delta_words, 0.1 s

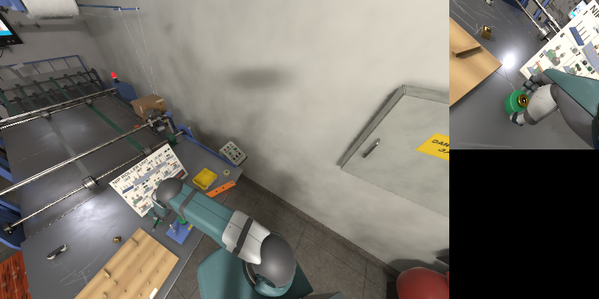R -419 963 380, 0 100 0, -87 0 50, 50, tips 15 14 125, 24 80 125, 6 79 125. Base. Camera 993, 0 69 72, 100 0 0

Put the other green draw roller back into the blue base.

R right 0 tipaway 0 close 17t501519497i499491499m500488497 B500500500
